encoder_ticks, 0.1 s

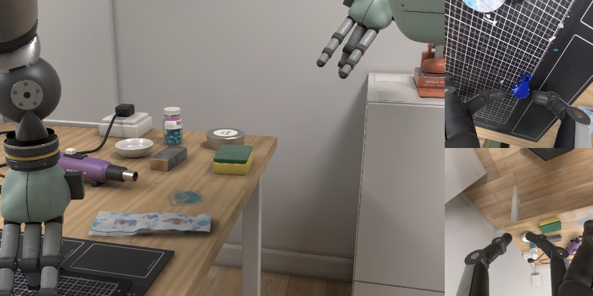R joints 108 39 -105 141 -70 -16 70, 418 -100 196, 33 18 -93, -50 87 -1, 23, tips 0 -21 145, 23 102 129, 0 19 147, -23 103 129. L joints 84 104 -115 116 -60 -12 -107, 251 532 12, 0 0 -100, 90 -43 0, 39, tips 0 29 129, 23 -103 129, 0 -28 130, -23 -102 129. Torso joints 706. Camera -371 639 366, 82 -48 -31, -50 -86 -1
3271,2489,848,3650,1255,1869,2845,23,0,-21,145,23,102,129,0,19,147,-23,103,129,2998,3237,734,3369,1365,1912,828,39,0,29,129,23,-103,129,0,-28,130,-23,-102,129,706

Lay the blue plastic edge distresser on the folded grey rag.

3272,2489,848,3650,1255,1869,2845,23,0,-21,145,23,102,129,0,19,147,-23,102,129,2997,3236,732,3368,1368,1912,826,39,0,29,129,23,-103,129,0,-28,130,-23,-103,130,706
